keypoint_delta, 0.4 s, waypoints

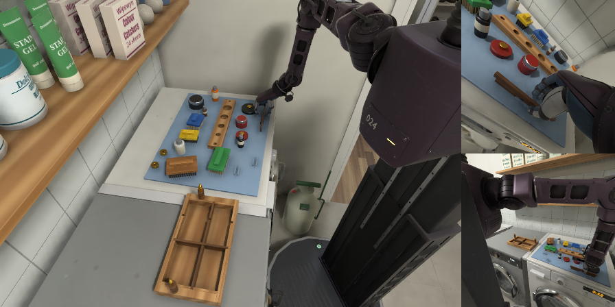R 129 716 919, 0 100 1, -98 0 19, 20, tips 12 23 104, 20 56 105, 6 56 105, -8 33 56, -18 33 50. Base. Camera 1603, 0 72 69, 100 1 0

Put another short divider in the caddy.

R500506500504499499495499500t500499500i502500500m500501500l500500500 B500500500
